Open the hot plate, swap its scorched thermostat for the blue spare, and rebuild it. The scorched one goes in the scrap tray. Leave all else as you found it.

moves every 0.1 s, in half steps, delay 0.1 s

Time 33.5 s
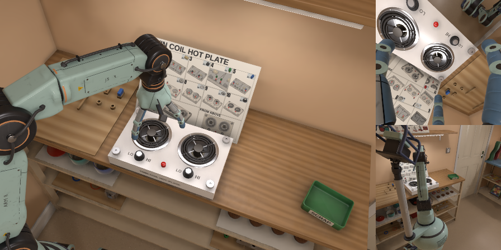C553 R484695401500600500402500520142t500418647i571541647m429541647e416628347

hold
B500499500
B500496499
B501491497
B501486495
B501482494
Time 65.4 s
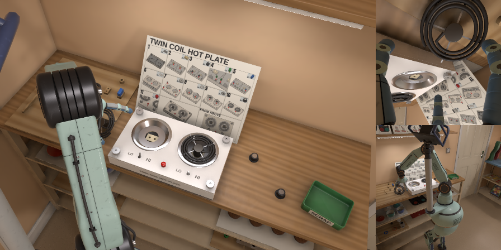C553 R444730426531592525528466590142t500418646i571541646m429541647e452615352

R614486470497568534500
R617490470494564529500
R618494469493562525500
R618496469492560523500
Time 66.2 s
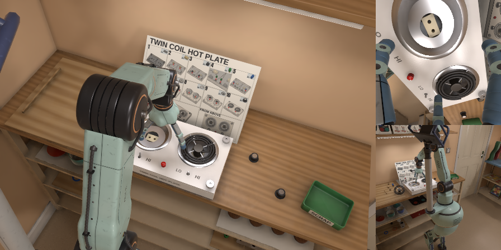C553 R494727412502600502596497527142t500418646i571541646m429541647e473611344

R604514469496510501500
R582510477497506500500
R554508486
R527504493
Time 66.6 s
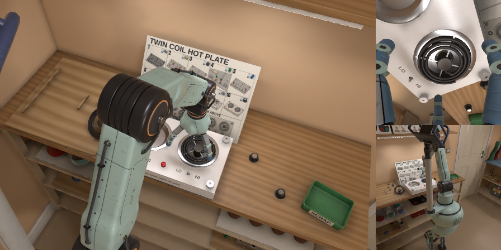C553 R516729406499600500599501517142t500418646i571541646m429541647e481614346

R508502497
hold
hold
R500522503
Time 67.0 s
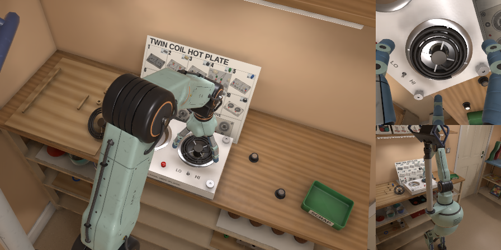C553 R519729405500600500599500517142t500418646i571541646m429541647e483614346

R500542503
R500544503502500499500
R500532503
R500516503
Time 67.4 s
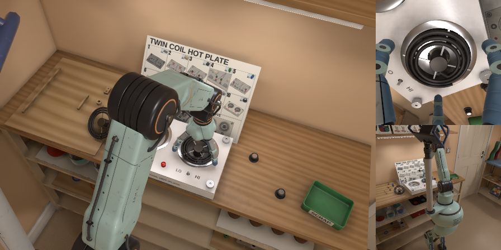C553 R519736405500600500599500517142t500418646i571541646m429541647e485616350

R500506500
hold
R500500500
Rt500506500i495497500m505497500
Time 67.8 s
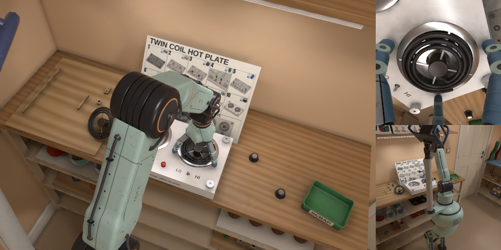C553 R519738406501600500599499517142t500418646i571541646m429541647e485617351

Rt500512500i489494500m511494500
Rt500512500i490494500
Rt500510500i490494500m508496499
R500500500t500495500i490494500m496503500
Rt500500502i493495502m507496502
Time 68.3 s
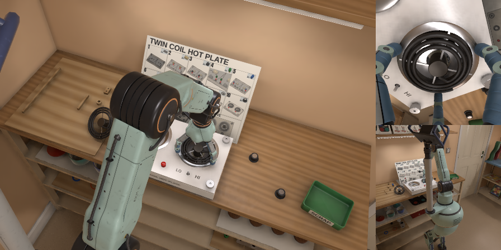C553 R519738406501600500599499517126t500429646i560535647m438536647e485617351

R499498498t500513503i479487502m524486503
R499494496t500529503i464479499m540477499
R498494497t500529501i460477496m541476497
R499492498500502500500t500530501i461479496m539477497
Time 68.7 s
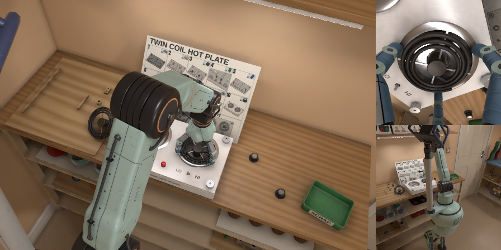C553 R519738406500600500599500517122t500429648i558532647m441534648e485617350

R500488500
R502468499t500529501
R502448499m538476497
R499438498
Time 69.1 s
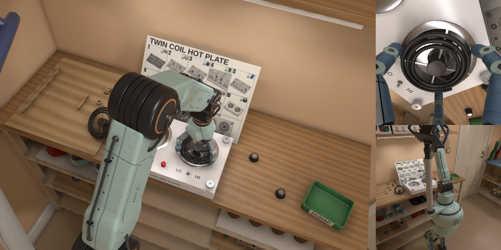C553 R519734405500600500599500516121t500429648i557532647m441535648e484616349

R500442500
R500464500
R500488500
hold
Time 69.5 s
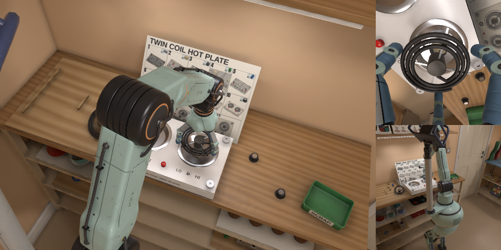C553 R519723405500600500599499516121t500429648i557532647m441535648e481612343

hold
R521498492504496502500
R547496483508492501500
R579496473514488502500
